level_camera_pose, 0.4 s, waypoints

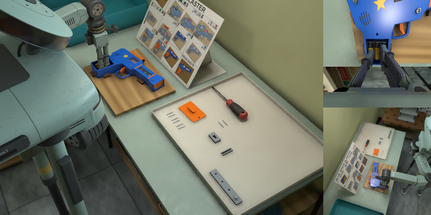R -261 932 1201, 0 100 0, 49 0 -87, 16. Base. Camera 1004, -2 71 71, 100 3 0
R435733550500600500549500413016 B500500500

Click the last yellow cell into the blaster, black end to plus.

R435732550500600500549500413005
